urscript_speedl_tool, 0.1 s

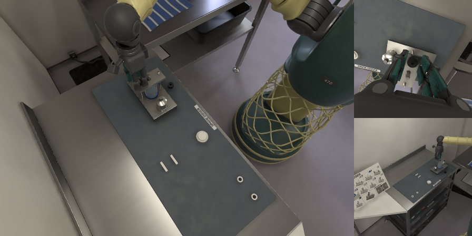R -128 590 424, 0 100 0, -58 0 82, 33. Camera 755, 1 90 43, 100 -2 0

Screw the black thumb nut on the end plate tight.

speedl(in_tool([0.009, -0.003, 0.017, 0.00, 0.00, 0.00]), a=5)
rq_move(179)
